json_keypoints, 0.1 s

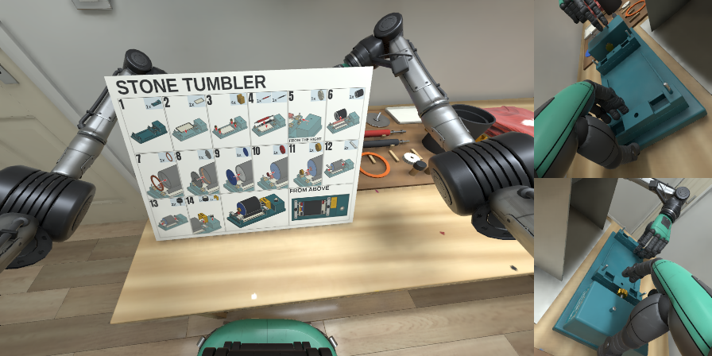R 648 -125 100, -2 18 -98, -11 98 18, 96, tips 15 -12 123, 24 106 124, 6 106 126, -10 40 67, -21 38 62. L 661 169 41, 2 -15 -99, -11 98 -15, 44, tips 15 -17 124, 21 -76 126, 4 -76 126, -12 -77 122, -27 -79 110. Base. Head 0 34. Camera 202 0 370, 65 0 -76, 0 -100 0
{"right": {"points": [650.4, -145.9, 218.6, 654.8, -181.3, 90.1, 642.1, -67.9, 110.8], "thumb": [15.3, -11.5, 123.2], "index": [24.0, 105.7, 124.3], "middle": [6.5, 106.3, 125.7], "ring": [-9.7, 40.0, 67.1], "little": [-21.0, 38.0, 62.1]}, "left": {"points": [658.7, 187.1, 159.9, 657.8, 200.6, 36.4, 664.8, 137.7, 46.1], "thumb": [15.4, -17.4, 124.4], "index": [21.4, -76.5, 125.6], "middle": [3.7, -76.4, 125.6], "ring": [-12.3, -77.3, 121.7], "little": [-27.2, -79.3, 109.5]}, "base": [0.0, 0.0, 0.000], "head": [0.001, 0.600]}

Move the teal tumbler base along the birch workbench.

{"right": {"points": [650.3, -145.9, 217.6, 654.4, -178.2, 89.7, 642.3, -71.0, 109.2], "thumb": [15.3, -3.9, 124.1], "index": [24.0, 99.2, 125.5], "middle": [6.5, 101.5, 124.8], "ring": [-9.5, 40.2, 66.1], "little": [-21.4, 39.1, 59.2]}, "left": {"points": [658.0, 187.0, 158.8, 657.0, 200.6, 35.3, 664.0, 137.7, 44.9], "thumb": [15.3, -17.2, 125.1], "index": [21.5, -76.3, 125.6], "middle": [3.7, -77.2, 125.6], "ring": [-12.3, -77.1, 121.7], "little": [-27.2, -79.5, 109.5]}, "base": [-0.1, 0.0, 0.000]}
